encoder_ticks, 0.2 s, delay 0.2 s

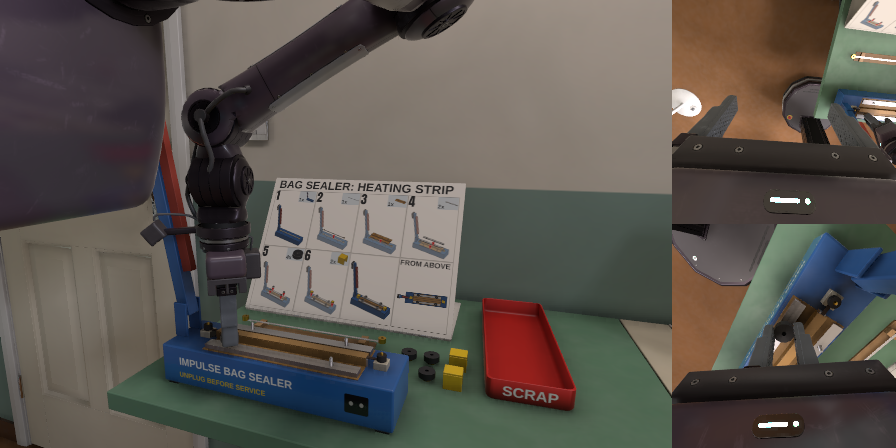R joints 99 12 -120 115 -61 -3 65, 334 -25 88, 0 -1 -100, 82 58 0, 23. L joints 140 44 -132 97 -83 33 132, 494 289 346, 0 0 -100, 0 -100 0, 110. Torso joints 775. Base. Camera -130 -348 341, 92 33 -18, 34 -94 0
3177,2184,682,3357,1353,2010,2782,23,3636,2544,548,3148,1107,2421,3553,110,775,0,0,2048

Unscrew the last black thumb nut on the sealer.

3240,2141,619,3367,1431,2041,2258,19,3635,2544,547,3147,1107,2421,3552,110,775,0,0,2048
